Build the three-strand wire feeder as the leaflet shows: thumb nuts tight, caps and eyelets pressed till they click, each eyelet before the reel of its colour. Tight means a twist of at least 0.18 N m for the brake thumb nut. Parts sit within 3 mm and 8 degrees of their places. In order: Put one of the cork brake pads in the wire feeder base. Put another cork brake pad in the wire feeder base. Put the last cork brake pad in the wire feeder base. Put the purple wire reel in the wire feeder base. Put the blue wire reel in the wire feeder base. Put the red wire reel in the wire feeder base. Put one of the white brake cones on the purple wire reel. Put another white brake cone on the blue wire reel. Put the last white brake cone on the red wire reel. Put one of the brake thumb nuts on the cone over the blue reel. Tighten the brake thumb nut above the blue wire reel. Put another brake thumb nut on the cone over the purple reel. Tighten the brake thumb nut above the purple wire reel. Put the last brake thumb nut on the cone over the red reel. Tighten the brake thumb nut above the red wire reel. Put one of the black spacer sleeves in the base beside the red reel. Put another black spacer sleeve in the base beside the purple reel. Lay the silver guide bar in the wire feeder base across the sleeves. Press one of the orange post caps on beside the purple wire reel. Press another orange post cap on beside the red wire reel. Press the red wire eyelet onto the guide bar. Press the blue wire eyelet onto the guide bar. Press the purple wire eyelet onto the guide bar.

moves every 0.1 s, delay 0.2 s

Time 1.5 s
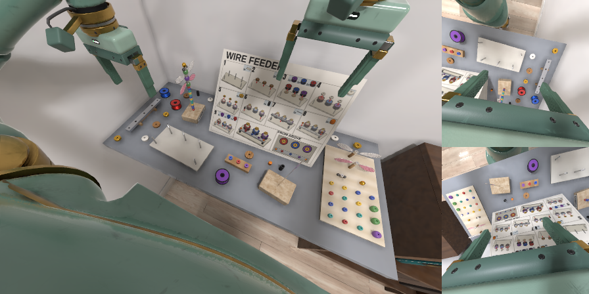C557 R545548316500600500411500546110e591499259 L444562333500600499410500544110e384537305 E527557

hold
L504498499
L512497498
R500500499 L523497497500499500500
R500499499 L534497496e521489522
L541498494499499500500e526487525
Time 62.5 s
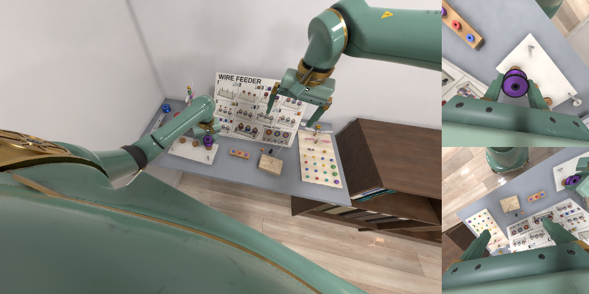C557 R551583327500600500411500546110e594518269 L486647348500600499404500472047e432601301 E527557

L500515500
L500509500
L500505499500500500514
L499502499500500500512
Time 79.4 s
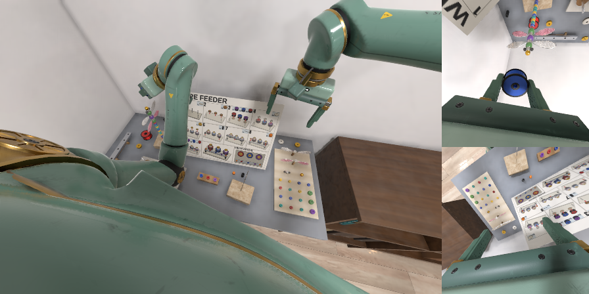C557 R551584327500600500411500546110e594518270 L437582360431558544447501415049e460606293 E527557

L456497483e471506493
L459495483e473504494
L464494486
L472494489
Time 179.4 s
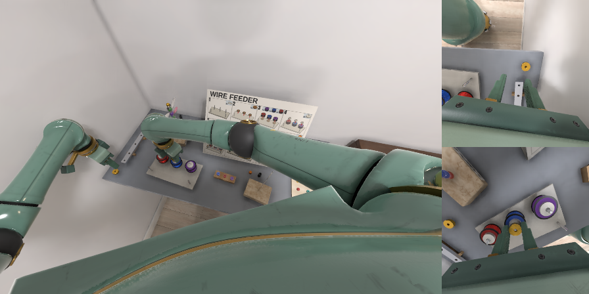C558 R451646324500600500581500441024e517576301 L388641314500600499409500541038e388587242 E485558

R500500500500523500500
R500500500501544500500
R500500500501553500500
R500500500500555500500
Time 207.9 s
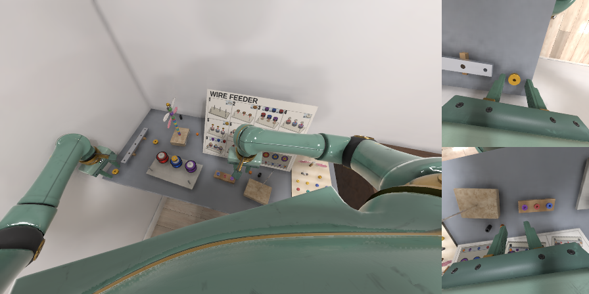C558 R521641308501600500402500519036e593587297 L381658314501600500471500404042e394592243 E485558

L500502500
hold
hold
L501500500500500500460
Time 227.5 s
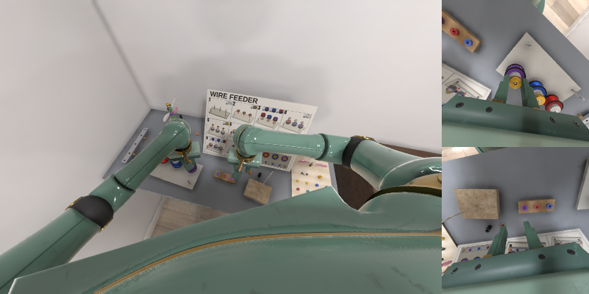C558 R521642308501600500402500519036e593587297 L468645317500600499400500493024e422598262 E485558

L501500501500551500500
L501500500500552500500
L501500500501551500500
L501500500501551500500
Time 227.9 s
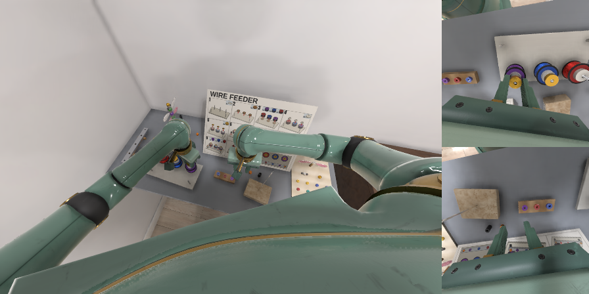C558 R521642308501600500402500519036e593587297 L467646317500600499418500557024e420596263 E485558

L501500500500551500500e498498503
L501500500500551500500
L501499500500551500500
L501499500500552500500
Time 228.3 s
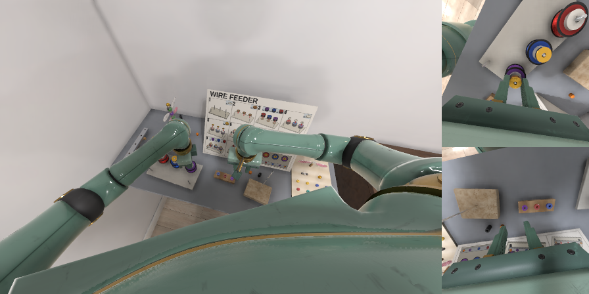C558 R521641308501600500402500519036e593587297 L467645317500600500491500600024e418594264 E485558

L501499499500552500500
L501499499500551500500
L501500499500551500500
L501500499500551500500e499499500
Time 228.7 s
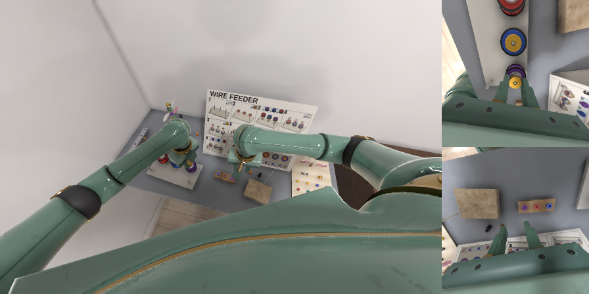C558 R521641308501600500402500519036e593587297 L466645318499600500564500577024e416592266 E485558

L501500499500552500500
L501500499500552500500
L500500499500551500500
L500499499500551500500
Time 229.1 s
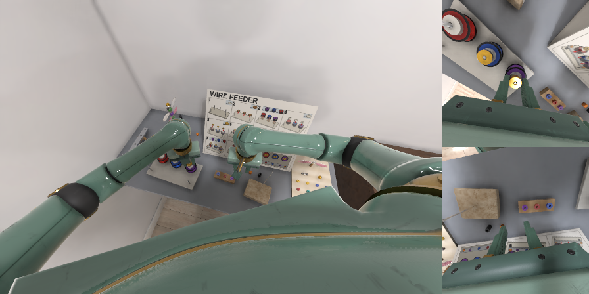C558 R521641308501600500402500519036e593587297 L467645318499600501599500510024e416591267 E485558

L500499499500552500500
L500499499500551500500e500499500
L500499499500548500514
L500499499500530500512
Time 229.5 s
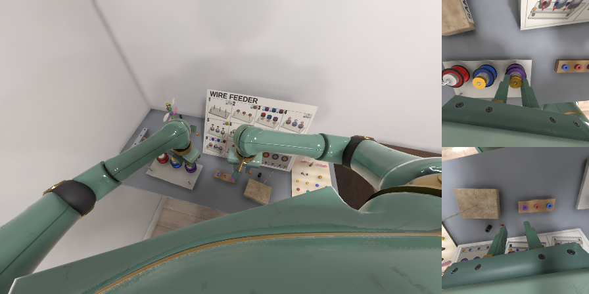C558 R521641308501600500402500519036e593587297 L467645318500600501578500438024e414589268 E485558

L500499499500510500500
hold
L500500500500496500500
L500500500500478500500
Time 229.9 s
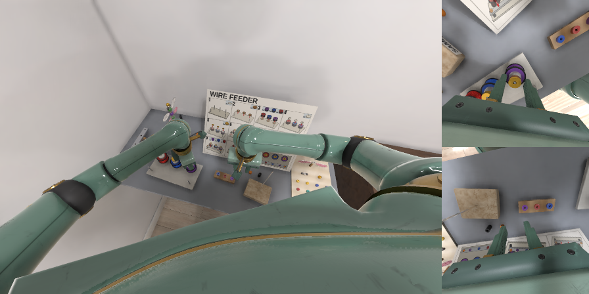C558 R521642308501600500402500519036e593587297 L468646318501600501542500409036e414589268 E485558

L500500500500459500500
L500499500500451500500
L500499499500449500500
L500500499500449500500
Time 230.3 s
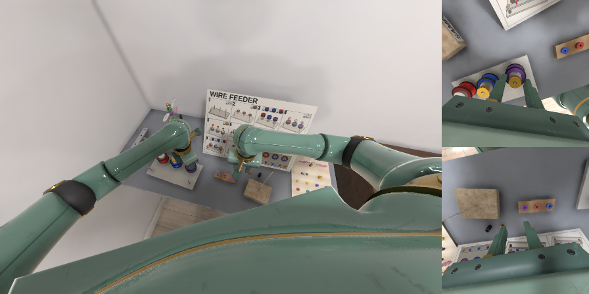C558 R521642308501600500402500519036e593587297 L467646318500600501569500427036e414589268 E485558

L500500500500449500500e503505497
L500499500500449500500
L500499500500448500500
L500500500500449500500
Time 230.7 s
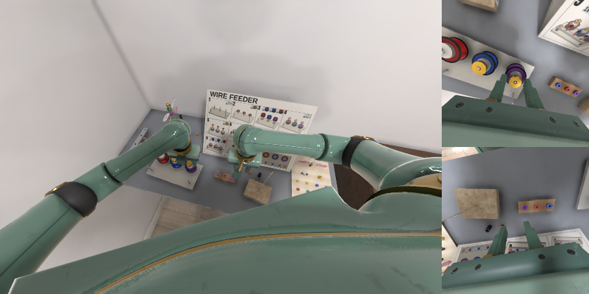C558 R521642308501600500402500519036e593587297 L467646318500600501600500496036e415590267 E485558

L500500499500449500500
L500500499500449500500e504505496
L501500500500448500500
L501500500500449500500
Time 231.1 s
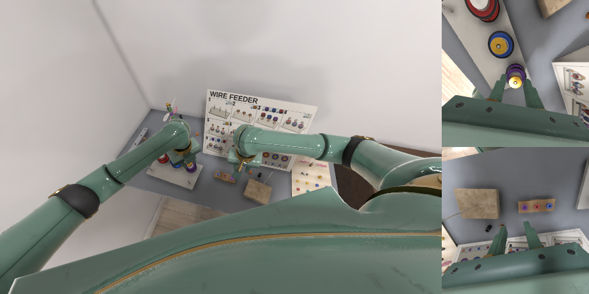C558 R521641308501600500402500519036e593587297 L466645318500600501580500559036e416591266 E485558

L500500500500449500500
L500499500500449500500
L500499500500449500500
L500500499500449500500e505506496
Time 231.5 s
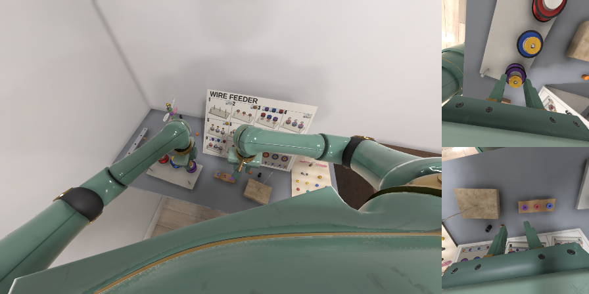C558 R521642308501600500402500519036e593587297 L467646317500600500506500600036e418593265 E485558

L500500499500449500500
L500500499500449500500
L500499500500448500500
L500500500500448500500
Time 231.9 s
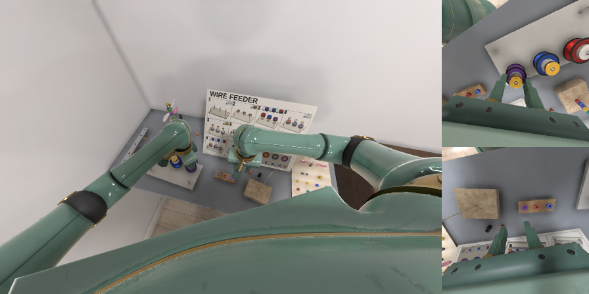C558 R521641308501600500402500519036e593587297 L467645317500600500434500575036e419595263 E485558

L500499500500449500500e507506495
L500499500500449500500
L500500500500449499500
L500500500500449500500
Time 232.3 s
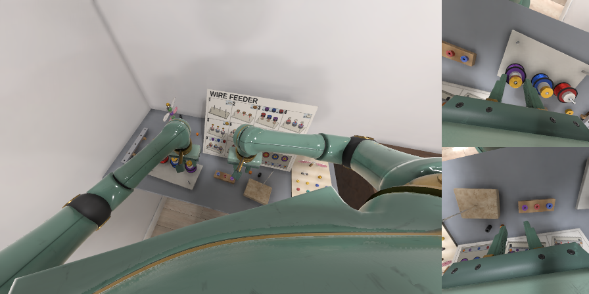C558 R521641308501600500402500519036e593587297 L468645317500600500400500507036e422597262 E485558

L500500499500449500500
L500500499500449500500
L500500500500453500500
L500500500500470500500
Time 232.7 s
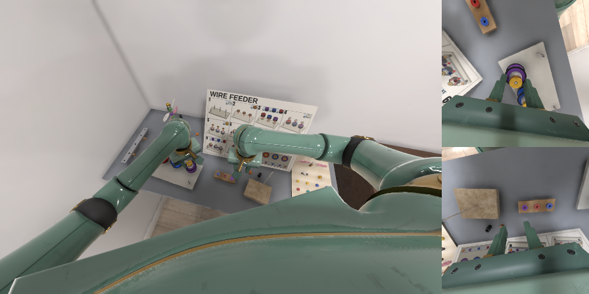C558 R521641308501600500402500519036e593587297 L468645317501600500424500435036e424600260 E485558

hold
hold
L500499499501500500464
hold
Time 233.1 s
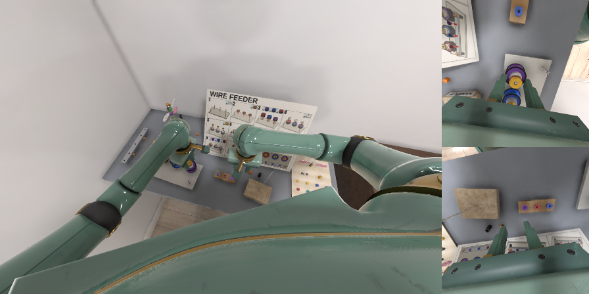C558 R521641308501600500402500519036e593587297 L468646318501600500461500408036e426601258 E485558

L500500500
hold
hold
hold
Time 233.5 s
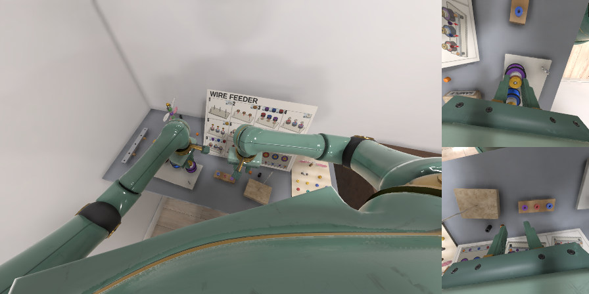C558 R521641308501600500402500519036e593587297 L468645318501600501461501408025e426601258 E485558

L501500500500522500500
L501500500500544500500
L501500500500551500500
L501500500500551501500e495496504
L501500500500552501500
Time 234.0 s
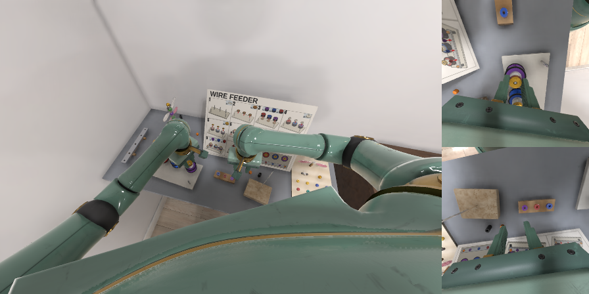C558 R521641308501600500402500519036e593587297 L468645317501600500434501425025e425600259 E485558

L501500500500552500500
L501500500500552500500
L501499500500552500500
L501499500500552500500
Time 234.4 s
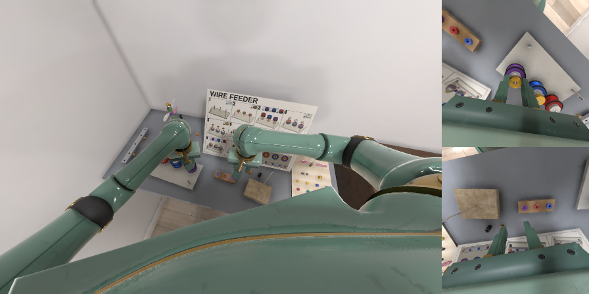C558 R521641308501600500402500519036e593587297 L468645317500600500400500493025e422598261 E485558

L501499500500551500500
L501499500500551500500
L501499500500551500500e499497502
L501499500500551500500
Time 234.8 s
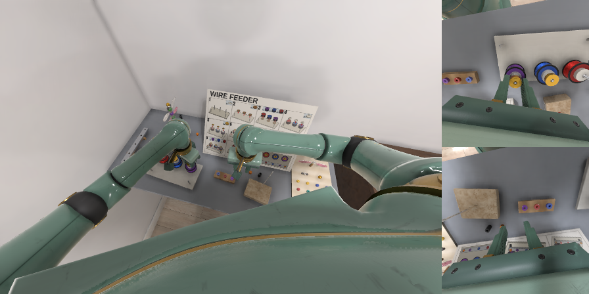C558 R521641308501600500402500519036e593587297 L467645317500600500424500565025e419595263 E485558

L501499500500551500500
L501499500500552500500
L501499500501552500500
L501499500501551500500
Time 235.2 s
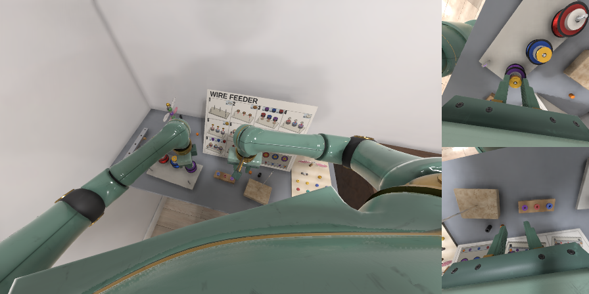C558 R521642308501600500402500519036e593587297 L467646317500600500491500600025e418594264 E485558

L501499500500551500500
L501499500500551500500
L501499499500552500500e499499501
L501499499500552500500
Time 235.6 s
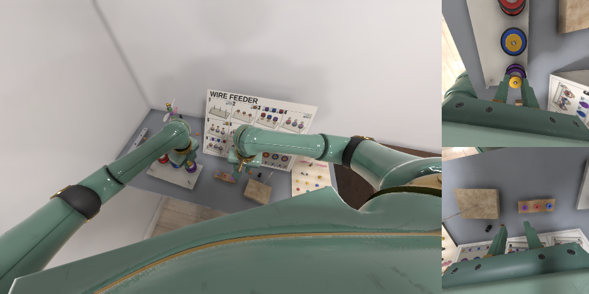C558 R521642308501600500402500519036e593587297 L467646318499600500563500577025e416592266 E485558

L501499499500552500500
L501499499500551500500
L501499500500551500500
L501499500500551500500
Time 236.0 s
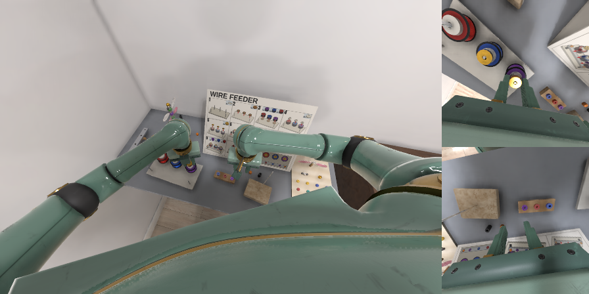C558 R521641308501600500402500519036e593587297 L467646318500600500599500510025e416591267 E485558

L501499500500552500500
L501499500500552500500
L501499500500548500515e499500500
L501499500500530500511
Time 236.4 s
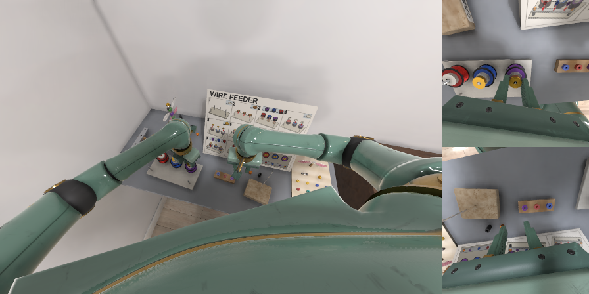C558 R521641308501600500402500519036e593587297 L467646318500600500578500438025e415589268 E485558

hold
hold
L499499499500496500500
L499499499500478500500
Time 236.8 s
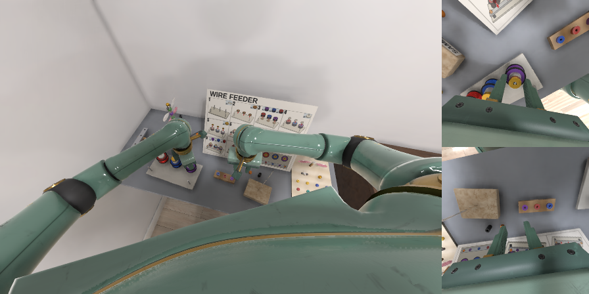C558 R521641308500600500402500519036e593587297 L468645318500600500542500409036e414588268 E485558

L500500500500459500500
L500500500500450500500
L500499500501449500500
L500499499501449500500e503505496
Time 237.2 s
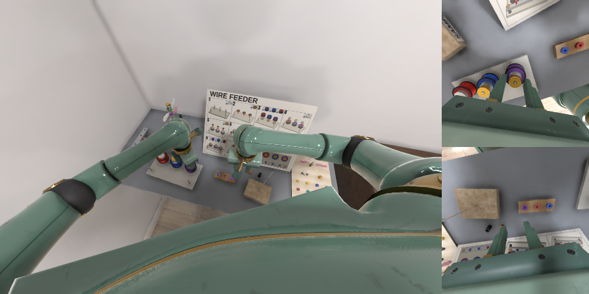C558 R521641308501600500402500519036e593587297 L468645318500600500569500427036e414589268 E485558

L500500499500449500500
L500500499500449500500
L500500500500449500500
L500500500500449500500
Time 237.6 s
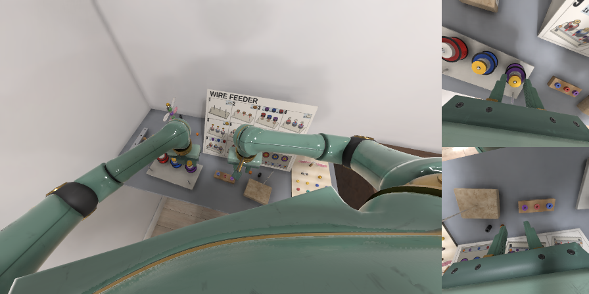C558 R521641308501600500402500519036e593587297 L467645318500600501600500496036e415590267 E485558

L500500500500449500500
L500500500500449500500e504505496
L500500499500448500500
L500499499500448500500
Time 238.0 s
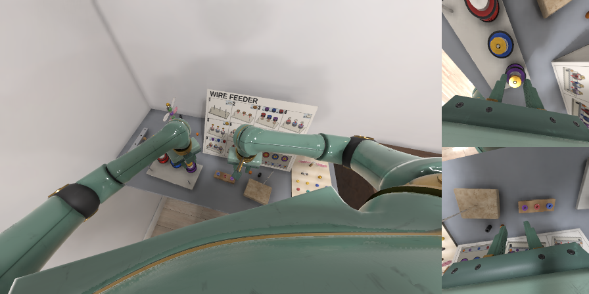C558 R521641308501600500402500519036e593587297 L467645318500600501574500567036e416591266 E485558

L501499499500449500500
L501500500500449500500
L500500500500449500500
L500500500500449500500e505506496
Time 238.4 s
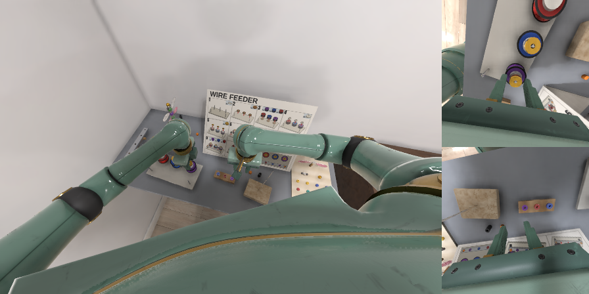C558 R521642308501600500402500519036e593587297 L467645317500600500506500600036e417593265 E485558

L500500500500448500500
L500500499500448500500
L500499500500449500500
L500500499500449500500
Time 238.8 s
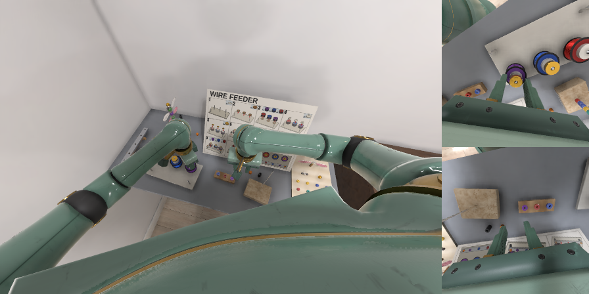C558 R521641308501600500402500519036e593587297 L467645317500600500434500575036e419595263 E485558

L500500499500448500500
L500499500500449500500e507506495
L500499500500449499500
L500500500500449500500
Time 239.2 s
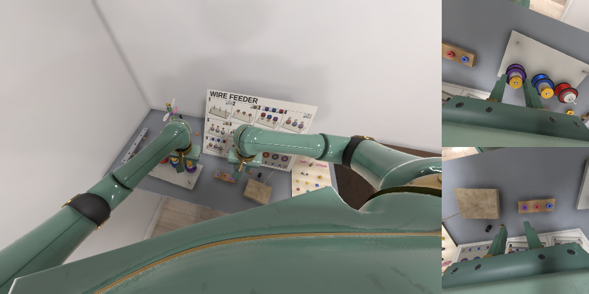C558 R521641308501600500402500519036e593587297 L468645317500600500400500507036e421597262 E485558

L500499501500449500500
L500500500500449500500
L500499499500452500500
L500499499500470500500
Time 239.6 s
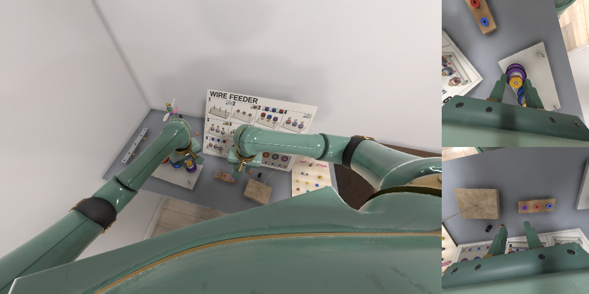C558 R521641308501600500402500519036e593587297 L468645317501600500424500435036e424599260 E485558

hold
L500500500
L500500500501500500464
hold
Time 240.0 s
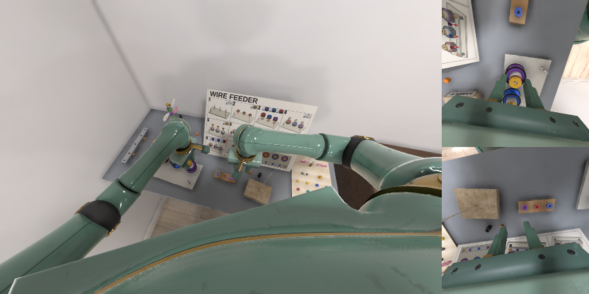C558 R521641308501600500402500519036e593587297 L468645318501600500460500408036e426601259 E485558

L500499500500500500500
hold
hold
hold
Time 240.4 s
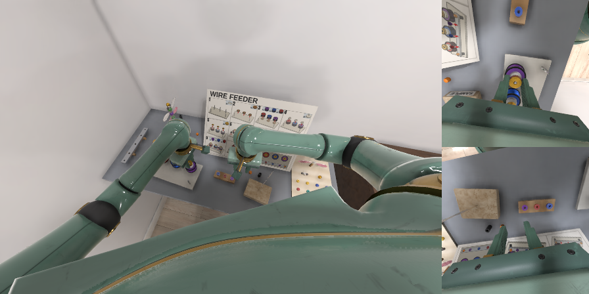C558 R521641308501600500402500519036e593587297 L468645318501600500460500408025e426601259 E485558

L500500500500522500500
L500500500500543500500
L500500500500551500500
L501499500500551500500
L501499501500551500500
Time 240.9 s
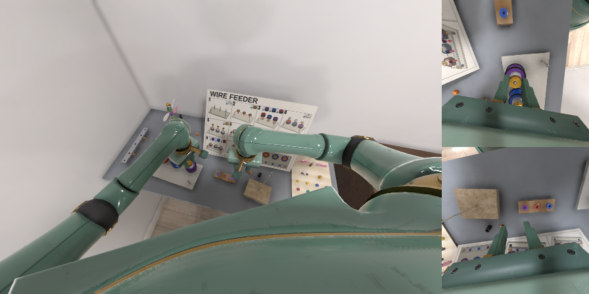C558 R521641308501600500402500519036e593587297 L468645317501600500433501425025e424600260 E485558

L501499501500551500500
L501499501501551500500e497497503
L501499501501552500500
L501499500500551500500
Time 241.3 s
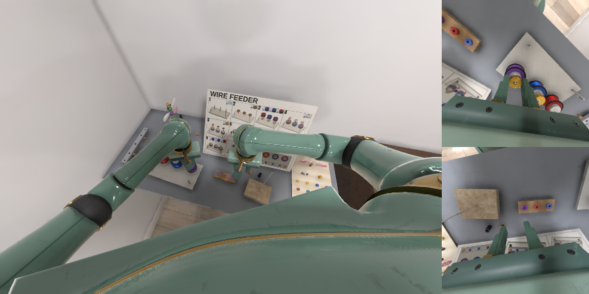C558 R521641308501600500402500519036e593587297 L468645317501600499400501493025e421597262 E485558

L501499500500551500500
L501499500501551500500
L501500500501551500500
L501500500500552500500
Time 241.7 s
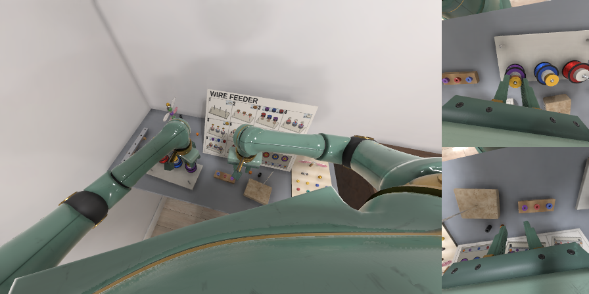C558 R521641308501600500402500519036e593587297 L467645317500600499424500565025e419595263 E485558

L501499500500552500500
L502499500500551500500e499498501
L502499500500551500500
L502499500500551500500
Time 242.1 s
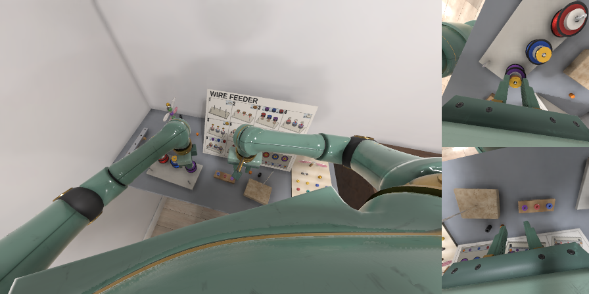C558 R521641308501600500402500519036e593587297 L467645317500600500492500600025e417593265 E485558

L501499499500552500500
L501499499500552500500
L501499499500552500500
L501499499500551500500
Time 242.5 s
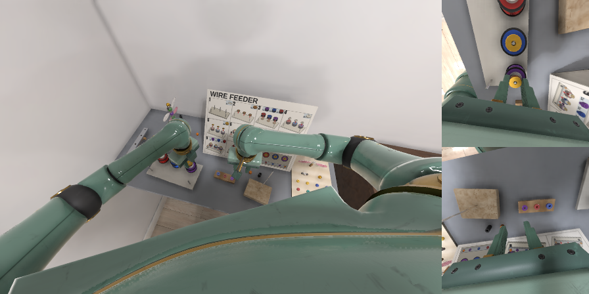C558 R521641308501600500402500519036e593587297 L466646318499600500564500577025e417592266 E485558

L501499499500551500500
L501499499500552500500e499499500
L501499499500552500500
L501499499500552500500
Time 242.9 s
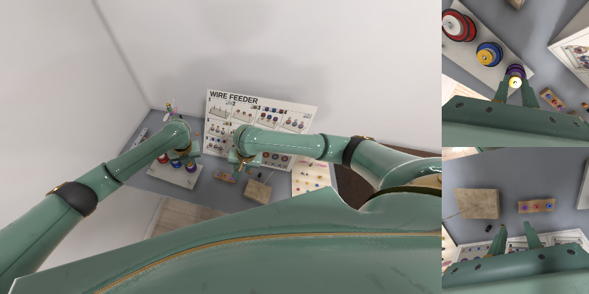C558 R521641308501600500402500519036e593587297 L467646318499600501599500511025e415590267 E485558

L501499499500551500500
L501499499500551500500
L501499499500549500500
L501499499500532500500
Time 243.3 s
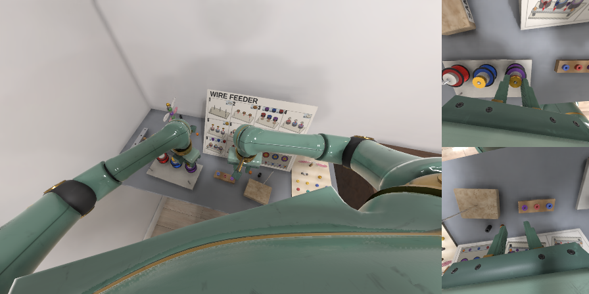C558 R521642308501600500402500519036e593587297 L467646318500600501579501439024e414589268 E485558

hold
hold
hold
L500499499499509500500e501502499
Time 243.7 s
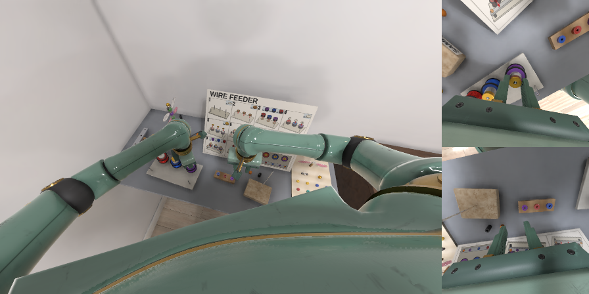C558 R521642308501600500402500519036e593587297 L468646318500600501542501409024e414588268 E485558

L500499499499516500500
L500499499500511500500
hold
L500499499500502500500
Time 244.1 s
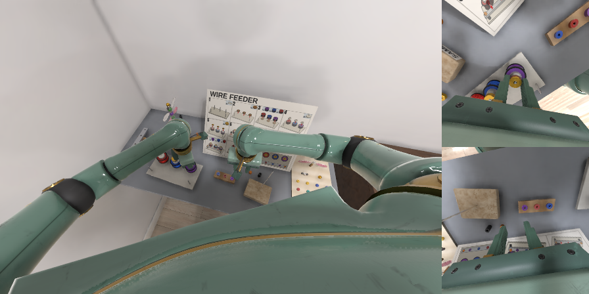C558 R521641308501600500402500519036e593587297 L468645318500600500532500405024e414588268 E485558

hold
hold
L500499499500501500515
L500499499500500500512
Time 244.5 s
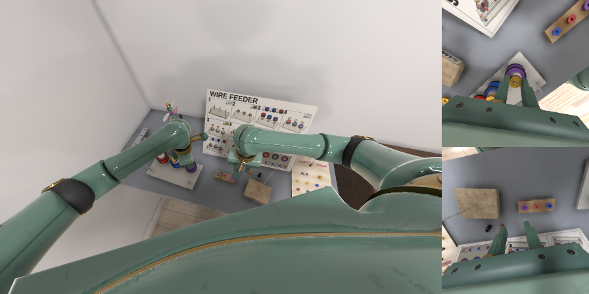C558 R521641308501600500402500519036e593587297 L468645318500600501528501404024e414588268 E485558

R500498500 L500498499500500500500
R500490500 L500492500
R500480500 L499485500500499500500
R500467499500499500500 L497481497500494500500
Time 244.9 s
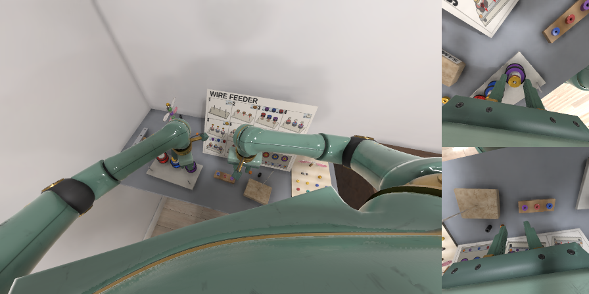C558 R521641308501600500402500519036e593587297 L468645318500600501528501404036e414588268 E485558

R501458499 L494481492500489500500
R501459499 L489484486500486500500
R500465500 L484489479499484500500
R500474500e499486510 L482492476499483500500
